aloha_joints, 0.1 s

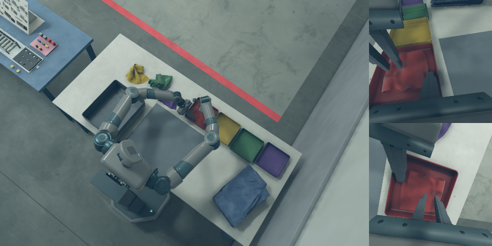R joints 92 16 -110 63 93 -67 -49, 792 -121 859, 18 0 -98, 98 12 17, 25. L joints 75 18 -92 73 107 -48 -48, 687 -81 822, 0 -65 -76, -100 1 0, 0. Torso joints 685. Base. Camera -83 -411 2976, 30 16 -94, 58 -82 5
[1.310, 0.317, -1.609, 1.274, 1.870, -0.837, -0.838, 0.00, 1.609, 0.283, -1.917, 1.106, 1.621, -1.165, -0.859, 0.19, 0.685, 0.000, 0.000, 0.000]

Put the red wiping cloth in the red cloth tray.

[1.313, 0.314, -1.620, 1.269, 1.876, -0.836, -0.839, 0.00, 1.649, 0.355, -1.924, 1.179, 1.662, -1.141, -0.835, 0.18, 0.683, 0.000, 0.000, 0.000]
